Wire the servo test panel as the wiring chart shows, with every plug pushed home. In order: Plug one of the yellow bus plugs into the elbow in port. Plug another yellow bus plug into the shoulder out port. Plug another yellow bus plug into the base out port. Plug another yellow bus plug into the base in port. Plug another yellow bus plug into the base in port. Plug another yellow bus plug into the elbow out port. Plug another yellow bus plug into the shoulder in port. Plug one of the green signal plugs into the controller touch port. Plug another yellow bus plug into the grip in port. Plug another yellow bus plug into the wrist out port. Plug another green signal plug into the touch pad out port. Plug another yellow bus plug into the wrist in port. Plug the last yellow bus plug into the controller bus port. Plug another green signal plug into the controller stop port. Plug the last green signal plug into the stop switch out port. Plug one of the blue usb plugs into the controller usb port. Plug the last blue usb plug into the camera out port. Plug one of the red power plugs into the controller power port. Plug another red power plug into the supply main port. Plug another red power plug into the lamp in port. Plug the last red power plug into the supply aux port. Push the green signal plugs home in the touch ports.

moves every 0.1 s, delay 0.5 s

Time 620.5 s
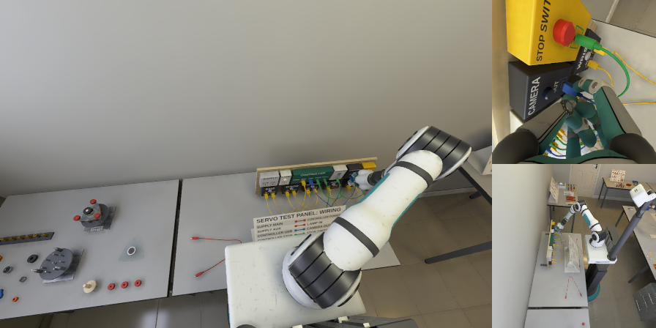C553 R650722393496586551452542423022t500532588i513494645m493492626r491510645l518504603e609583324

R498499503
hold
hold
R498500504
R498500505
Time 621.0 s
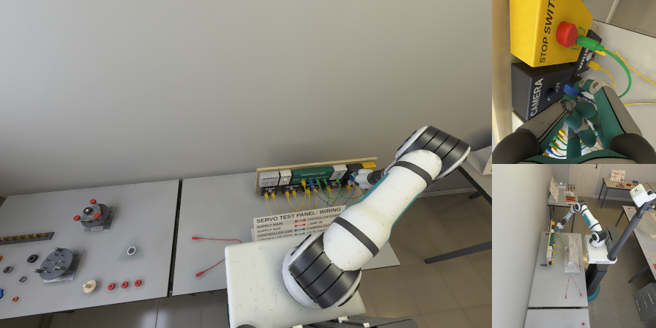C553 R650722394496586551451542424022t500532587i514495646m493492626r492511645l518504603e609583325

R498500506
R497499506
R497499507
R497500507
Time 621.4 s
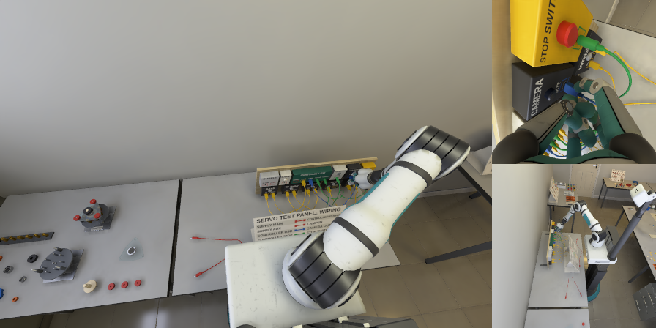C553 R650721394496586551451542424022t500532588i514495646m493492626r492511645l518504603e609583325

R497500508
R497500508
R498500506
hold
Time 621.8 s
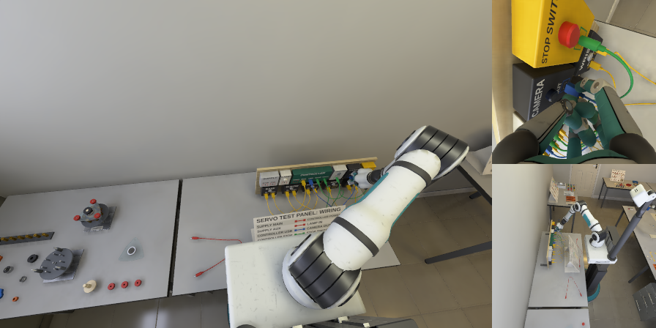C553 R650721395496586550451542424022t500532588i515496646m493492626r493512645l518504603e609584325

hold
hold
hold
hold
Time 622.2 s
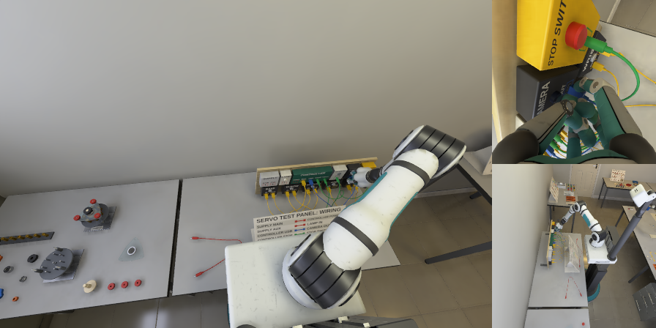C553 R649722396496586550452542423022t500532588i514494646m493492626r492510644l518504603e608584326

hold
R499499500
R499500499
R500501499
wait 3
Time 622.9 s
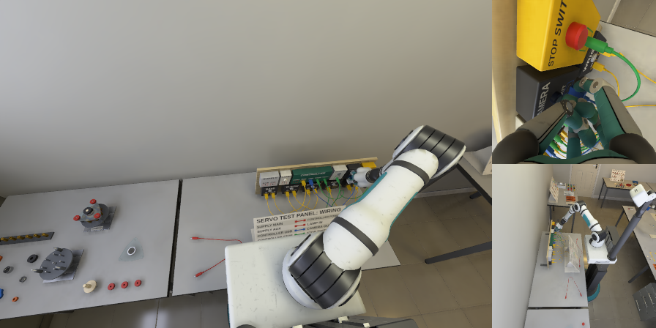C553 R649722396496586551452542423021t500532587i514494646m493492626r492510644l518504603e608584326

hold
hold
hold
hold
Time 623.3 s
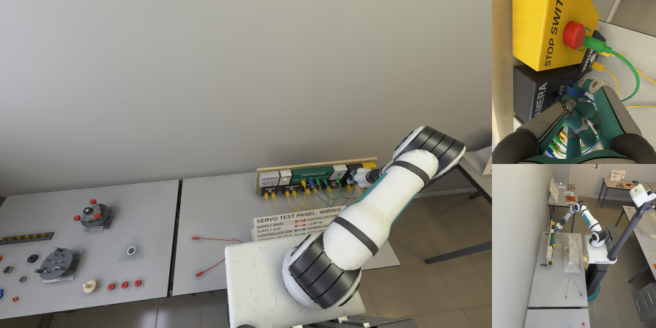C553 R650722396496586551452543424022t500532588i513493645m493492626r491510644l518504603e609585325

Ri499501498r501500497
Ri510497500r494508500
hold
R499499499i510497499r494508499
Ri503500501r496506501
Ri499502501r500501502
Ri497503502r502499503
Rr503497502
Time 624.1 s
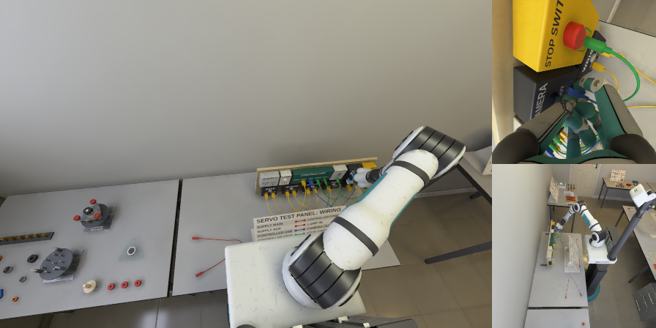C553 R650722396496586551452543424024t500532588i517492645m493492626r489513643l518504603e609585325

hold
Ri499501500
Ri499501500
hold
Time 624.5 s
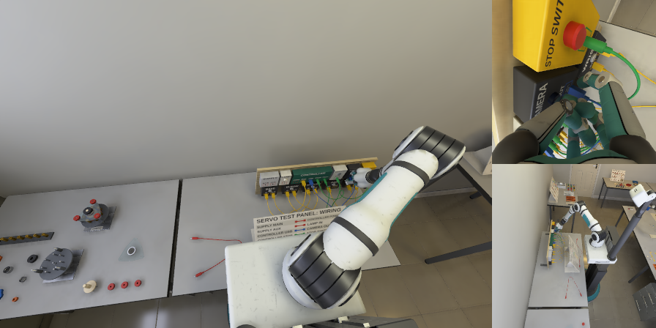C553 R650723396496586551452543424029t500532588i522491646m493492626r485519645l518504603e609585325

R499499498
R500499495
R500499492501500501500
R501500490502501502500
R501500489
R500500490501500501500
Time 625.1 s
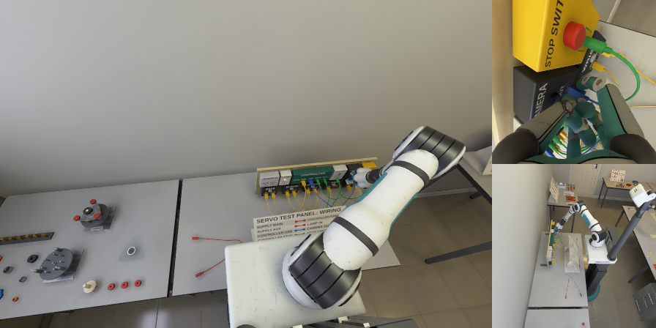C553 R650723396496586551452543424027t500532588i519494647m493492626r487517646l518504603e609585325

R500499493
hold
hold
hold
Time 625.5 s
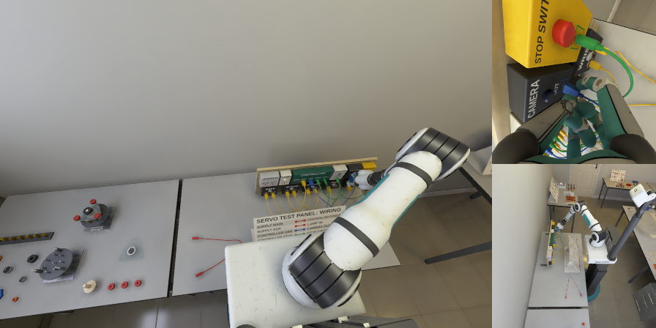C553 R650723393495585552450543425027t500532587i519494647m493492626r487517646l518504603e610584324

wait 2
Ri486505496r508490498
Ri484505493r510488494
Ri484505492r510487493
Ri484505491r510486491
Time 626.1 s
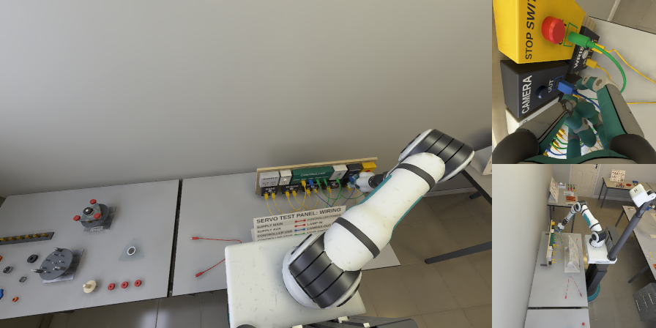C553 R650723391494585553450543425027t500532588i519494647m493492626r487517646l518504603e611584323

Ri484506490r510486490
Ri484506489r511486489
hold
hold
hold
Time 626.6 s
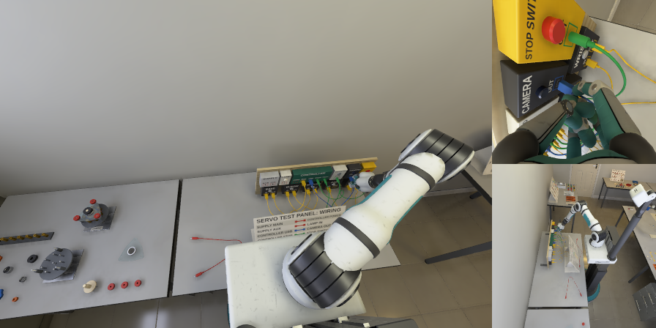C553 R650723391494585553450543425020t500532587i509497643m493492626r494509644l518504603e611584323

R498497503
R497496506
R497496508
R498497509
R498497509
R498497510
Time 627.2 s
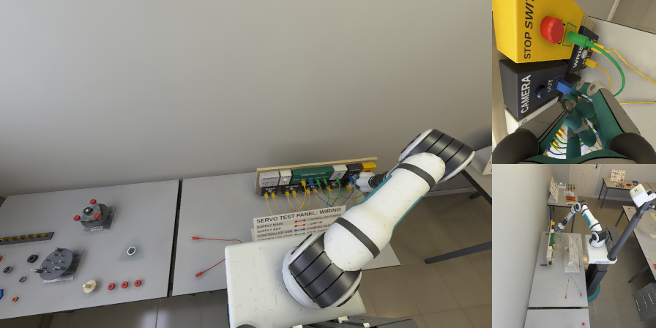C553 R650723390494585552450543425020t500532588i507496644m493492626r493507644l518504603e611584323

R499497510501500500500
R499498510
R498499509
R498499509
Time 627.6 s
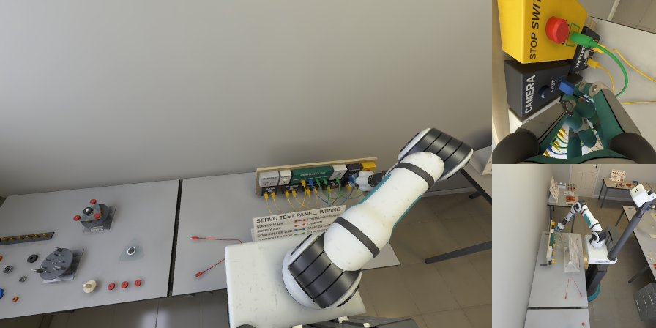C553 R650722392494585552450543425021t500532588i510500644m493492626r495511645l518504603e610584324

hold
R498500509
hold
hold
